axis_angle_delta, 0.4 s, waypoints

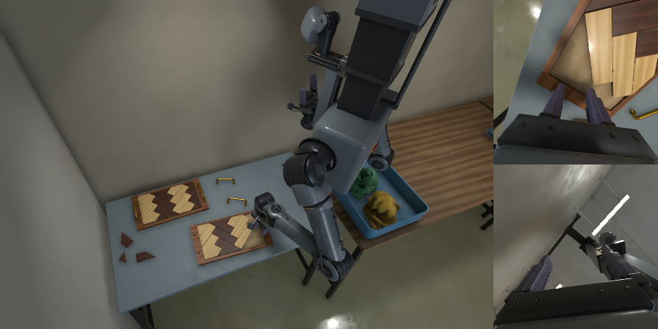R 267 -229 557, 17 13 98, -8 99 -12, 94. L 180 205 53, 1 1 -100, 97 -24 0, 41. Camera -141 854 1305, 36 -56 -75, -82 -57 4

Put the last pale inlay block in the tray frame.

right position: 0.0 0.0 0.0
left position: -0.9 -6.9 -0.1; rotation: -0.02 0.01 -1.00 25.3; gripper: 5.2
